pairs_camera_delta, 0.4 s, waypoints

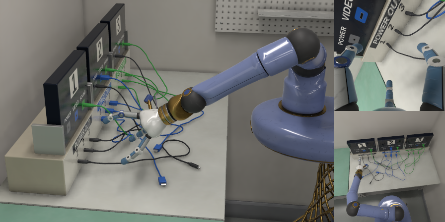R -133 85 1529, -83 46 32, 55 77 31, 133, tips 0 -73 147, 66 38 147, -65 38 147. Base. Camera 1645, 1 -91 -42

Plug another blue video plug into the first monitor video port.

position x=+20 y=+6 z=+7 rotation rx=+3.4 ry=-8.3 rz=-13.6 grip=-30 thumb thumb_x=+0 thumb_y=+10 thumb_z=+0 index index_x=-16 index_y=-9 index_z=+0 middle middle_x=+16 middle_y=-10 middle_z=+0 | base forward=+0 left=+0 turn_left=+0.0
